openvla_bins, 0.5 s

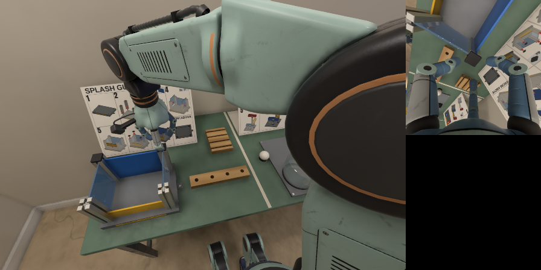R -135 13 482, 1 64 76, -25 -74 62, 54, tips 0 -35 147, 31 18 146, -31 18 146. Base. Head -12 48. Camera 574, 0 -67 -74

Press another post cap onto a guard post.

138 105 109 122 108 107 98 128 128 128 128 128 128 128 128 128 128 128 128 128 128
